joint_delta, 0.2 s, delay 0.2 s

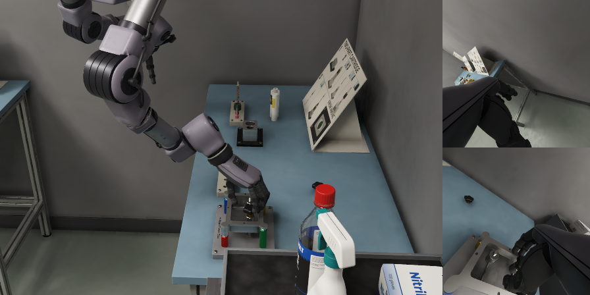R joints -50 0 94 -56 -43 109, 82 -349 108, 0 -1 -100, 39 -92 1, 45, tips 17 18 124, 23 77 126, 5 80 126, -14 82 122, -35 78 110. L joints 17 11 69 155 89 -95, 475 366 157, -9 -3 -100, -1 -100 3, 96, tips 15 12 123, 26 -105 124, 5 -106 125, -16 -106 122, -40 -102 103. Torso joints 751. Base. Camera -901 -977 898, 71 51 -48, 58 -81 0

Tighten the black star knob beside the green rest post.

R468519492489518546489t499498500i500500500m500495499r501493500l500500500 L497501503501501500500 B500500500
